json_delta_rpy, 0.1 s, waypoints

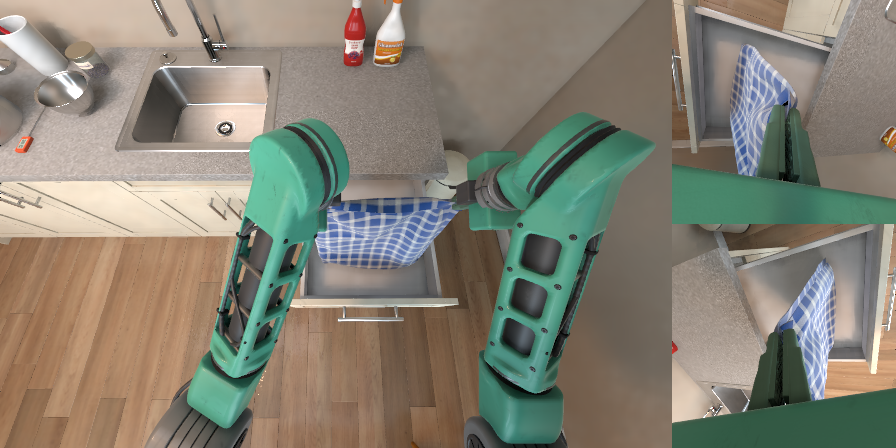R 467 -236 415, 29 0 -96, -96 0 -29, 3. L 466 38 412, 29 1 -96, 96 0 29, 3. Base. Head 0 69. Camera 256 0 852, 36 0 -93, 0 -100 0

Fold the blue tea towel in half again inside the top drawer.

{"right": {"position": {"x": 64.4, "y": 0.3, "z": -45.3}, "rotation": {"roll": -0.1, "pitch": -1.0, "yaw": 0.1}, "grip": 0.00}, "left": {"position": {"x": 64.3, "y": 0.9, "z": -45.0}, "rotation": {"roll": -0.6, "pitch": -0.8, "yaw": -0.5}, "grip": 0.05}, "base": {"forward": -0.7, "left": 0.0, "turn_left": 0.0}, "head": {"pan": -0.4, "tilt": -0.1}}
